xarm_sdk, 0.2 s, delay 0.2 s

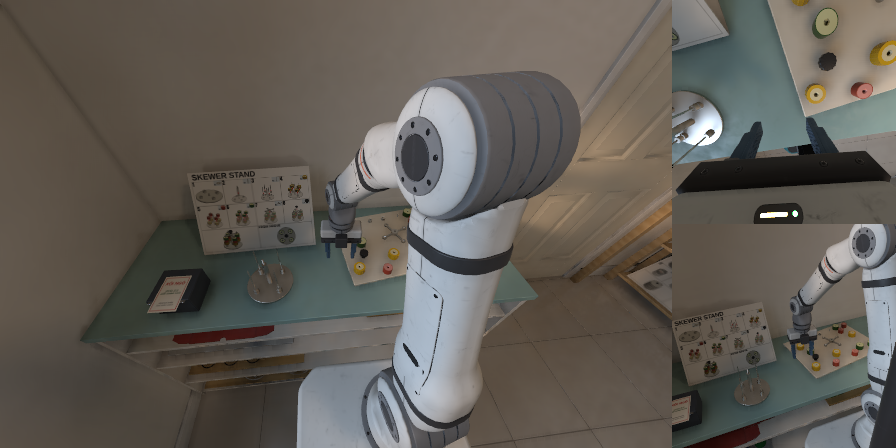R 441 90 129, 0 1 -100, -10 -100 -1, 63. Base. Camera 6 143 671, 72 -6 -69, -9 -100 0
arm.set_servo_cartesian([440.8, 89.9, 129.4, -179.6, 0.2, -5.6])
arm.set_gripper_position(483)
base.move(0.0, 0.0, 0.0)

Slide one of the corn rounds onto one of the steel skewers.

arm.set_servo_cartesian([455.6, 23.0, 80.4, -179.8, 0.2, -5.8])
base.move(-0.1, 0.0, 0.0)
